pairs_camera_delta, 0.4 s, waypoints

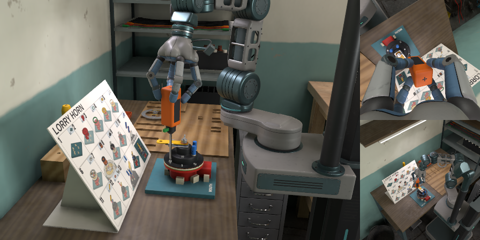R -23 -66 1009, -17 98 9, -97 -15 -18, 49, tips 0 -34 156, 35 0 157, 0 34 157, -34 0 157. Base. Camera 582, 2 -93 -36

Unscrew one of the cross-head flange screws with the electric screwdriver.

position x=+32 y=-1 z=-24 rotation rx=-0.1 ry=-0.9 rz=-0.1 grip=-14 thumb thumb_x=+0 thumb_y=+30 thumb_z=-15 index index_x=-46 index_y=+4 index_z=-29 middle middle_x=+0 middle_y=-46 middle_z=-29 ring ring_x=+46 ring_y=+0 ring_z=-29 | base forward=+1 left=+0 turn_left=+0.1
